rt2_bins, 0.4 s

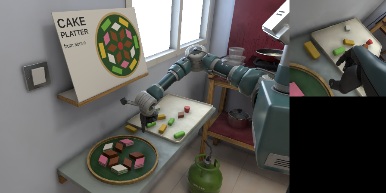R 551 -202 72, 7 0 -100, 10 -99 1, 24, tips 15 20 124, 15 74 125, 6 43 74, -10 40 66, -21 39 59. Base. Camera 238 673 666, 31 -85 -42, -94 -34 1

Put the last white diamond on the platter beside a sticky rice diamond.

0 134 70 129 129 132 182 191 128 128 128 128 128 128 128 128 128 128 128 128 128 128 128 128 128 128
